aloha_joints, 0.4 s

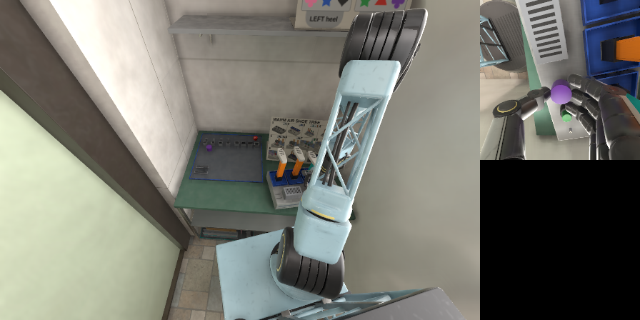R joints 29 35 -17 132 39 19 -60, 398 -310 118, 1 4 -100, 94 -35 -1, 36, tips 0 -29 175, 30 22 177, 0 31 178, -30 23 176. Torso joints 605. Base. Camera 14 186 951, 62 -14 -77, -22 -98 0
[0.503, 0.619, -0.294, 2.310, 0.682, 0.329, -1.051, 0.24, 0.000, -0.029, 0.175, 0.030, 0.022, 0.177, 0.000, 0.031, 0.178, -0.030, 0.023, 0.176, 0.605, 0.000, 0.000, 0.000]

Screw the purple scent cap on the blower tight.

[0.363, 0.647, -0.455, 2.332, 1.022, 0.367, -0.410, 0.14, 0.000, -0.017, 0.172, 0.030, 0.021, 0.176, 0.000, 0.020, 0.176, -0.030, 0.022, 0.176, 0.605, 0.000, 0.000, 0.000]
